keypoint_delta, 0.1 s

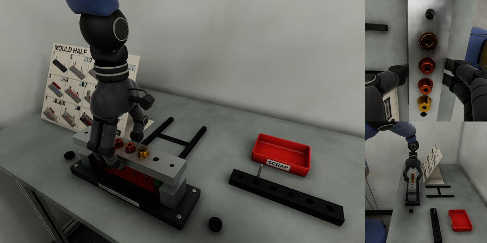R -136 316 370, -2 100 -3, -47 -3 -88, 47, tips 0 -35 176, 15 34 178, -15 34 178. Base. Camera 435, 0 54 84, 100 1 0

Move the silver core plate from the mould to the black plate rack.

R501492500493500487506501512t500534486i500472491m500472491 B500500500
